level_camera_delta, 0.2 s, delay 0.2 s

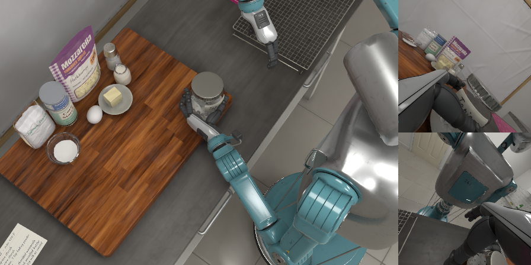R 176 1182 737, 0 100 0, 47 0 -88, 96, tips 15 -12 123, 21 106 124, 4 106 125. L 19 1266 629, 16 8 98, 99 0 -16, 95, tips 14 13 122, 21 -101 126, 4 -94 125. Camera 1395, 0 93 38, 100 0 0

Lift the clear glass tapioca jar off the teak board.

R500499500500583500500m500500500 L584500557500517500484t502457501i499531503m501519498
